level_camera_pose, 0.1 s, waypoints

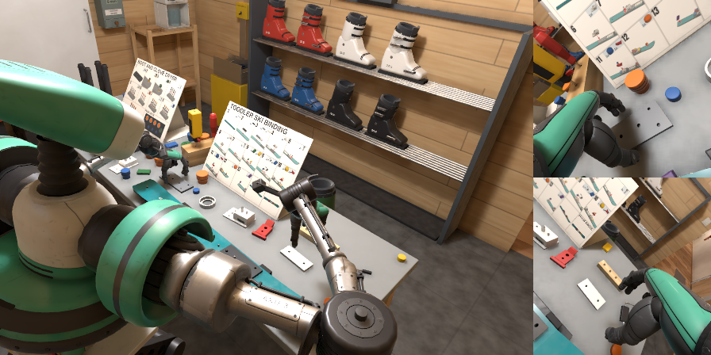R 122 639 716, 0 100 2, 47 -1 88, 67, tips 15 6 125, 23 88 125, 7 88 126, -10 40 66, -22 39 60. L -309 786 1173, 1 100 1, -68 1 -73, 68, tips 15 -6 125, 23 -89 126, 6 -89 125, -10 -40 66, -21 -39 60. Base. Camera 817, 3 55 83, 100 -5 0
R530660429500600502547499588067t500500500i500500500m500500500r500500500l500500500 L423697543501600501432501427068t500500500i500500500m500500500r500500500l500500500 B500500500

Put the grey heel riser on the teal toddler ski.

R530660429500600502546499589068i500501500 L423697544501600501433502426068r500500499l501500499
